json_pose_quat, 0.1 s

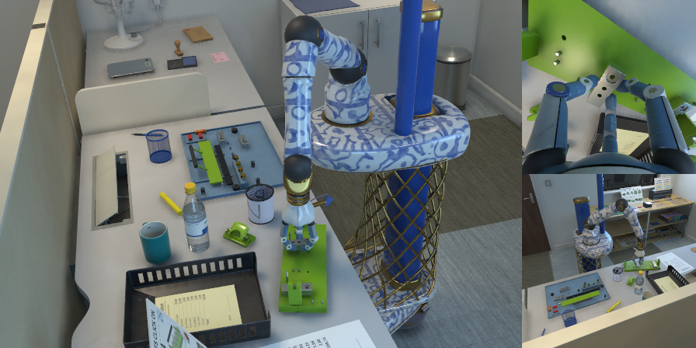R 322 359 63, 1 -2 -100, 31 95 -2, 24, tips 0 -26 147, 13 11 144, -13 11 145. Base. Camera 635 1588 1106, -15 -83 -54, -97 22 -6
{"arm": {"position": [0.322, 0.359, 0.063], "rotation": [0.008, 0.159, 0.987, -0.010], "gripper": 0.024, "thumb": [0.000, -0.026, 0.147], "index": [0.013, 0.011, 0.144], "middle": [-0.013, 0.011, 0.145]}, "base": [0.000, 0.000, 0.000]}

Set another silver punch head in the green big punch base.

{"arm": {"position": [0.321, 0.359, 0.060], "rotation": [0.018, 0.155, 0.987, -0.024], "gripper": 0.010, "thumb": [0.000, -0.014, 0.143], "index": [0.010, 0.005, 0.141], "middle": [-0.010, 0.003, 0.142]}}
